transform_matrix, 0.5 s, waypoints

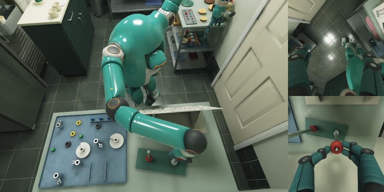R 569 -373 251, 0 0 -100, 67 74 0, 27, tips 0 -22 145, 12 22 146, -12 22 146. L 300 321 360, 0 0 -100, 0 -100 0, 126, tips 0 75 145, 12 -74 147, -12 -74 147. Base. Camera 540 -544 939, -36 37 -86, 75 66 -3
right matrix: -0.742 0.670 0.003 0.569 0.670 0.742 -0.002 -0.373 -0.004 0.000 -1.000 0.251; gripper: 0.027; thumb: 0.000 -0.022 0.145; index: 0.012 0.022 0.146; middle: -0.012 0.022 0.146
left matrix: 1.000 -0.003 0.003 0.300 -0.003 -1.000 -0.001 0.321 0.003 0.001 -1.000 0.360; gripper: 0.126; thumb: 0.000 0.075 0.145; index: 0.012 -0.074 0.147; middle: -0.012 -0.074 0.147
base: 0.000 0.000 0.000

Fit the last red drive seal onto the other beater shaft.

right matrix: -0.742 0.670 0.003 0.569 0.670 0.742 -0.002 -0.373 -0.004 0.001 -1.000 0.245; gripper: 0.012; thumb: 0.000 -0.009 0.141; index: 0.012 0.012 0.143; middle: -0.012 0.013 0.143
